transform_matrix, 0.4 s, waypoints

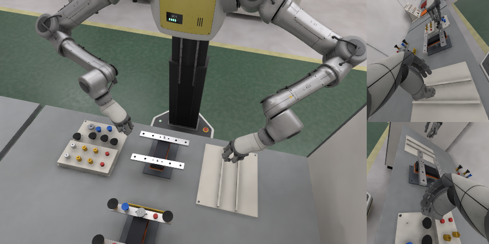R 492 -175 93, 0 0 -100, 48 88 0, 21, tips 15 31 134, 26 68 135, 6 67 135, -11 45 61. L 541 295 134, 0 0 -100, -37 93 0, 40, tips 14 -23 134, 26 -79 135, 7 -79 135, -11 -43 71. Base. Camera 968 138 860, -59 -8 -80, -20 98 5
right matrix: -0.878 0.478 0.005 0.492 0.478 0.878 -0.003 -0.175 -0.006 0.000 -1.000 0.093; gripper: 0.021; thumb: 0.015 0.031 0.134; index: 0.026 0.068 0.135; middle: 0.006 0.067 0.135; ring: -0.011 0.045 0.061
left matrix: -0.927 -0.374 0.002 0.541 -0.374 0.927 0.001 0.295 -0.002 0.000 -1.000 0.134; gripper: 0.040; thumb: 0.014 -0.023 0.134; index: 0.026 -0.079 0.135; middle: 0.007 -0.079 0.135; ring: -0.011 -0.043 0.071
base: 0.000 0.000 0.000

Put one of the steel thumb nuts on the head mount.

right matrix: -0.979 0.202 -0.003 0.518 0.202 0.979 -0.003 -0.136 0.003 -0.004 -1.000 0.106; gripper: 0.005; thumb: 0.017 0.052 0.128; index: 0.024 0.058 0.132; middle: 0.006 0.058 0.131; ring: -0.011 0.046 0.060
left matrix: -0.927 -0.374 0.003 0.540 -0.374 0.927 0.000 0.295 -0.002 -0.001 -1.000 0.134
